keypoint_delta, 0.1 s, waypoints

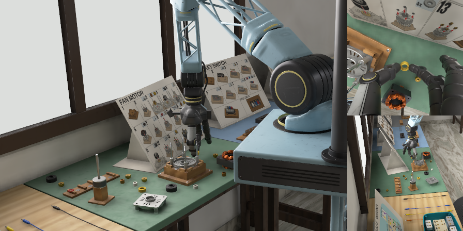R 45 672 1810, 0 100 0, 27 0 96, 19, tips 0 -23 175, 30 95 176, 0 19 177, -30 102 174. Base. Camera 1524, -2 29 96, 100 6 0

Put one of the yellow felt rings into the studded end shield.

R500494498504500514496500486t500505498i500500500m500492497r500507496 B500500500
